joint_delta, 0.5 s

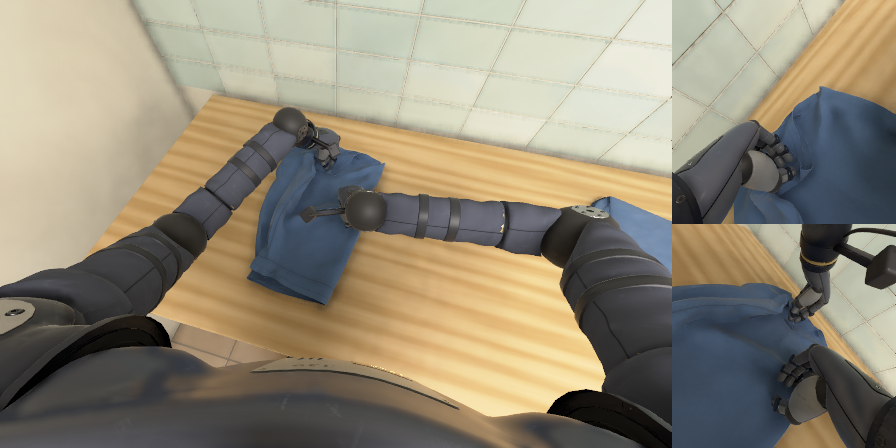R joints 60 18 -94 103 -158 75 -99, 474 37 818, 0 0 -100, 97 24 0, 20, tips 15 29 124, 21 64 125, 4 64 125, -13 65 121, -27 67 110. L joints 40 18 -38 75 35 -62 2, 643 112 823, 0 0 -100, -89 46 0, 5, tips 15 -37 125, 20 -56 125, 4 -56 126, -12 -57 122, -28 -59 110. Torso joints 720. Base. Head 9 60. Camera 115 10 1414, 49 7 -87, 15 -99 0

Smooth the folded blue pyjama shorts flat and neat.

R498499499496500496500483t501512497i500494498m500496499r500494500l500494500 L504495504484489506512499t499499499i501499501m500499499r500500500l500500500 B500500500
